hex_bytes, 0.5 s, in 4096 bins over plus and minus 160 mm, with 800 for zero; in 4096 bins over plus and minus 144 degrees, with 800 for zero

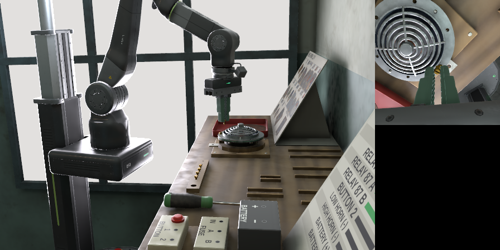R 100 275 1241, 0 100 -1, -81 -1 -59, 8. Base. Camera 378, -1 23 97, 100 4 0

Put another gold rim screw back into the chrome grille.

69C58F8B78007FC8BFFFF800800800
